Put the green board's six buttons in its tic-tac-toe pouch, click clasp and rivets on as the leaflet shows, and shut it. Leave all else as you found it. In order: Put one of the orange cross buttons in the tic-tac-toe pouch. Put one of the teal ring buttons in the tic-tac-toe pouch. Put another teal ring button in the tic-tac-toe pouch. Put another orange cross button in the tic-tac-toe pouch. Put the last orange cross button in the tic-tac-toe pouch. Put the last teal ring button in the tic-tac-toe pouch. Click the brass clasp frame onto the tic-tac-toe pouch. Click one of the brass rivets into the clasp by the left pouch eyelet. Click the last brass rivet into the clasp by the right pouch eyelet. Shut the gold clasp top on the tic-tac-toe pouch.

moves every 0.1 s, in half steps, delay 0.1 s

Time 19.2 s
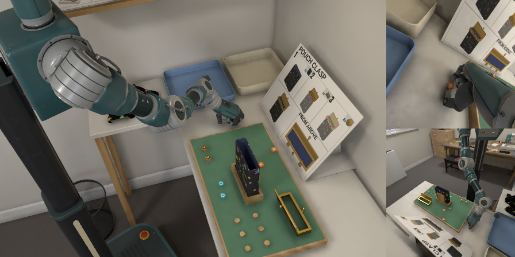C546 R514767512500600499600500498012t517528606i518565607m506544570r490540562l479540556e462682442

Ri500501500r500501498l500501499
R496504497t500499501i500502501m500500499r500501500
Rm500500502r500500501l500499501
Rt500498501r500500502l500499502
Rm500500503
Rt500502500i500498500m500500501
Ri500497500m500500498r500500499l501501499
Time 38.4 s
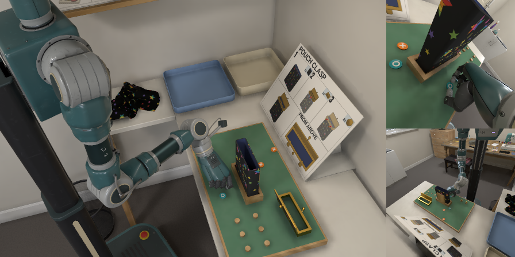C546 R500758432500600500558500419008t517531606i518563608m507545564r490542557l478541553e424699395

hold
R496492500
R496484500
R496474500502498499500
R493468499500496500500
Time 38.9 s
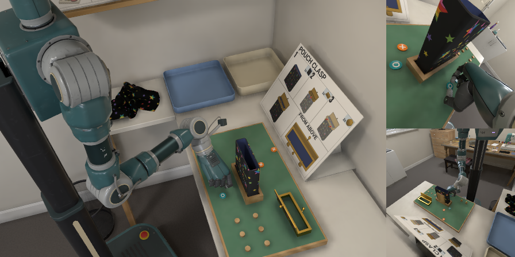C546 R499756432500600500558500419008t517531606i518563608m507545564r490542557l478541553e424699395

R493456499500494500500
R491448500500492500500
R490438499499492498500e500498479
R489432497499490498500
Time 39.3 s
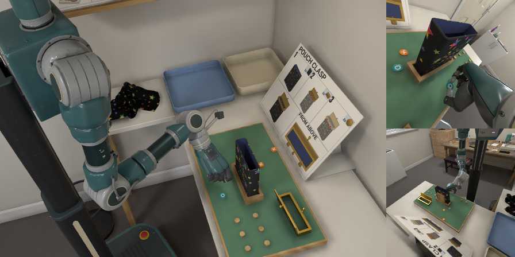C546 R498747432500600500562500422008t517531606i518563608m507545564r490542557l478541553e423699393

R493428495500490500500
R497426490500490500500
R501426486500488500500
R504428482500488500500
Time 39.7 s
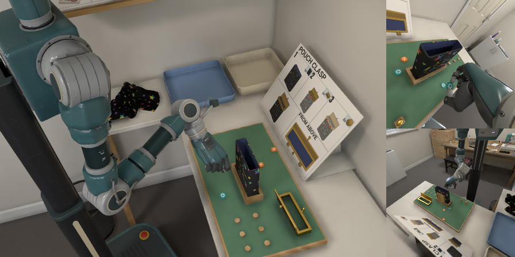C546 R497732430501600500568500426008t517531606i518563608m507545564r490542557l478541553e423699389

R505428481498488501500
R509430483498490501500
R524444489500490500500
R539460492
